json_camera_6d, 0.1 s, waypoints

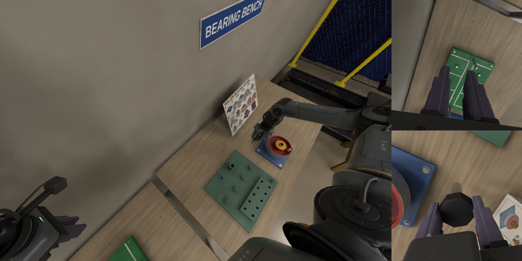R 400 42 851, 0 51 86, -99 -10 6, 42. L -310 246 333, 0 51 86, 86 44 -27, 21. Base. Head -34 59. Camera 1764, 0 -51 -86
{"right": {"position": [0.400, 0.042, 0.851], "rotation": [-0.116, 0.854, -0.507, -0.993, -0.100, 0.059], "gripper": 0.042}, "left": {"position": [-0.310, 0.246, 0.333], "rotation": [0.515, -0.737, 0.438, 0.857, 0.440, -0.267], "gripper": 0.021}, "base": [0.000, 0.000, 0.000], "head": [-0.602, 1.031]}

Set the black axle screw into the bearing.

{"right": {"position": [0.491, 0.031, 0.803], "rotation": [0.254, 0.829, -0.498, -0.967, 0.217, -0.132], "gripper": 0.033}, "left": {"position": [-0.310, 0.245, 0.333], "rotation": [0.515, -0.737, 0.439, 0.857, 0.440, -0.266], "gripper": 0.021}, "base": [0.000, 0.000, 0.000], "head": [-0.608, 1.031]}
